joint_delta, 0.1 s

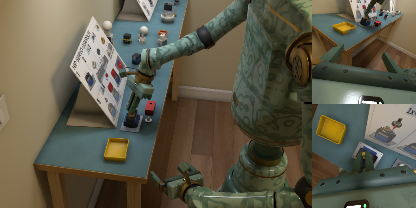R joints 32 29 -46 96 59 -86 -139, 490 -147 77, 36 20 -91, 48 -88 0, 9. L joints -3 33 -22 88 129 -55 92, 366 149 52, 35 -89 -29, -93 -36 -4, 110. Torso joints 466. Base. Camera 480 1037 982, -6 -80 -60, -100 5 2

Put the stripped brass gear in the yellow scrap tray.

R506505502517514480514491 L499500500500500500500500
